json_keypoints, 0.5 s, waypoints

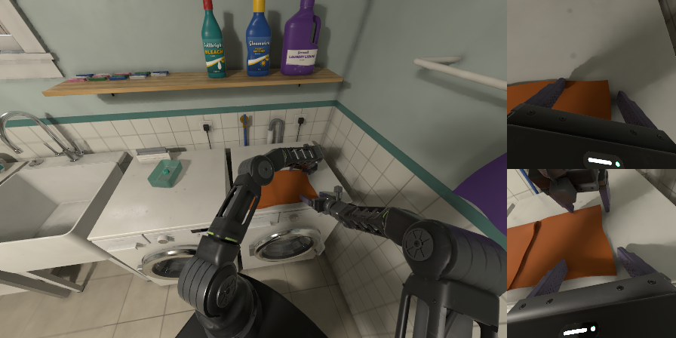R 641 130 870, 52 64 -57, 74 -66 -7, 99. L 773 257 870, 43 28 -86, 45 -89 -7, 101. Camera 40 49 1562, 58 43 -69, 60 -80 0
{"right": {"points": [578.7, 53.3, 938.9, 596.3, 169.7, 874.7, 685.1, 90.4, 866.2]}, "left": {"points": [722.0, 223.8, 973.4, 800.1, 203.3, 866.0, 746.3, 311.2, 874.3]}}

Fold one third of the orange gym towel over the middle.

{"right": {"points": [568.8, 63.5, 941.1, 585.6, 179.8, 877.0, 674.0, 101.4, 867.6]}, "left": {"points": [713.0, 234.3, 975.5, 789.3, 216.0, 867.3, 737.0, 321.0, 876.7]}}
